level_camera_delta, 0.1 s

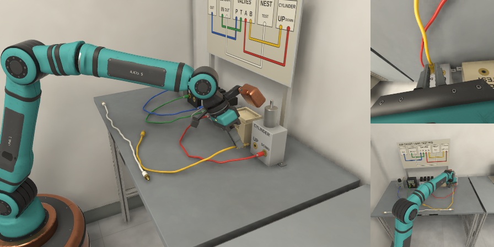R 149 486 811, 47 88 -10, -29 26 92, 13. Camera 558, -2 45 89, 100 4 0

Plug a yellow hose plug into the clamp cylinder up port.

R522522519498486499487
